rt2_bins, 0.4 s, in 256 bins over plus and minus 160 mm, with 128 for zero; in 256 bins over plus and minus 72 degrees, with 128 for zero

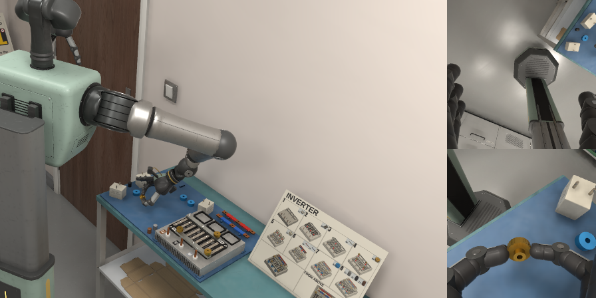R 376 -193 76, -24 67 -70, 87 48 15, 20, tips 0 -22 129, 23 93 137, 0 16 131, -23 90 139. L 438 210 547, 0 0 -100, 0 -100 0, 126, tips 0 76 145, 23 -74 147, 0 -74 147, -23 -74 147. Base. Camera -1084 -878 1239, 84 22 -49, 33 -93 14

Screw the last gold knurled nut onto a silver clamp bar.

0 128 128 98 128 128 128 245 128 128 128 128 128 128 128 128 128 128 128 128 128 128 128 128 128 128 0 128 128 128 128 128 128 128 128 128 128 128 128 128 128 128
